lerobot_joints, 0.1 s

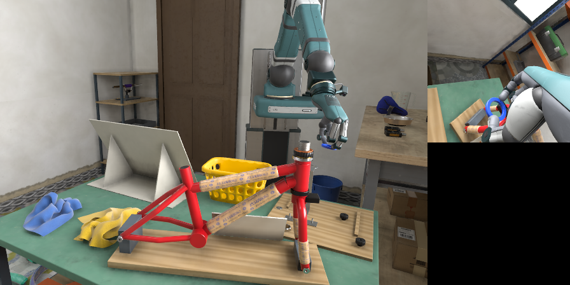R joints -3 36 96 11 -10, 691 40 1022, 2 -10 -99, 98 19 0, 19, tips 17 23 107, 17 69 108, 6 45 63. Torso joints 702. Base. Camera 1470 -212 1234, -97 -6 -26, -6 100 2
{"j1.pos": -2.8, "j2.pos": 35.9, "j3.pos": 95.7, "j4.pos": 11.3, "j5.pos": -9.9, "grip.pos": 20, "thumb_x.pos": 16.6, "thumb_y.pos": 23.0, "thumb_z.pos": 106.9, "index_x.pos": 16.9, "index_y.pos": 69.2, "index_z.pos": 108.1, "middle_x.pos": 6.4, "middle_y.pos": 45.0, "middle_z.pos": 62.5, "t1.pos": 702.1, "forward.pos": 0.0, "left.pos": 0.0, "turn_left.pos": 0.0}

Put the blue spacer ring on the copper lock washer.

{"j1.pos": 0.1, "j2.pos": 38.2, "j3.pos": 86.1, "j4.pos": 18.5, "j5.pos": -10.2, "grip.pos": 4, "thumb_x.pos": 16.4, "thumb_y.pos": 29.0, "thumb_z.pos": 104.7, "index_x.pos": 18.1, "index_y.pos": 61.6, "index_z.pos": 105.4, "middle_x.pos": 6.4, "middle_y.pos": 45.0, "middle_z.pos": 62.4, "t1.pos": 702.0, "forward.pos": 0.0, "left.pos": 0.0, "turn_left.pos": 0.0}
